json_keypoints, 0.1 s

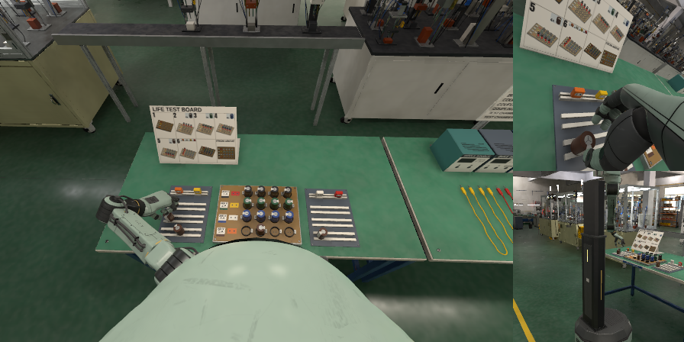R 514 388 95, 0 0 -100, 74 -67 0, 45, tips 19 24 149, 31 88 150, 8 88 149, -14 48 80. Base. Head 0 55. Camera 102 1 978, 57 0 -82, 0 -100 0
{"arm": {"points": [514.1, 387.5, 215.1, 489.4, 409.5, 95.2, 537.9, 366.1, 94.9], "thumb": [19.5, 23.9, 148.6], "index": [31.2, 87.9, 149.7], "middle": [8.1, 88.2, 149.4], "ring": [-13.5, 48.5, 79.7]}, "base": [0.0, 0.0, 0.000], "head": [0.000, 0.960]}

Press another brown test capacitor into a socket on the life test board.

{"arm": {"points": [514.2, 390.7, 212.9, 489.3, 412.6, 93.1, 538.1, 369.3, 92.8], "thumb": [19.5, 23.7, 148.7], "index": [31.2, 87.3, 149.7], "middle": [7.5, 87.7, 149.4], "ring": [-13.5, 48.5, 79.8]}}
